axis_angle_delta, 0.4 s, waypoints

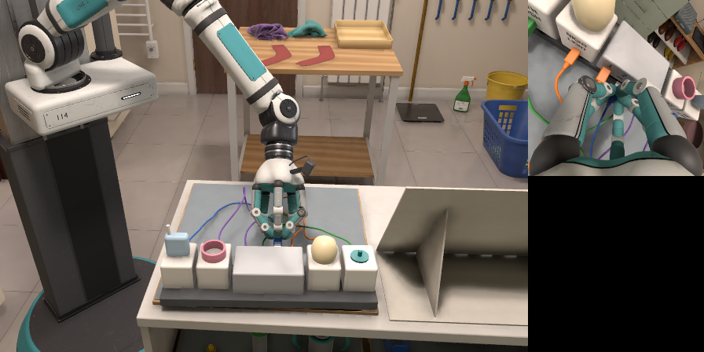R 726 131 933, 50 -48 -72, -82 -53 -21, 11, tips 0 -12 142, 9 -3 141, 5 9 142, -7 17 143, -14 -10 143. Base. Camera 1299 -414 1560, -63 56 -53, 67 75 0

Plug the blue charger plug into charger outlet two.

position: 0.5 -0.5 -1.8; rotation: -0.83 -0.55 0.04 0.3; gripper: 0.0; thumb: 0.0 0.1 -0.1; index: -0.3 0.1 -0.3; middle: -0.2 -0.4 -0.3; ring: 0.1 -0.9 -0.4; little: 0.6 0.8 -0.4
base: 0.0 0.0 0.0
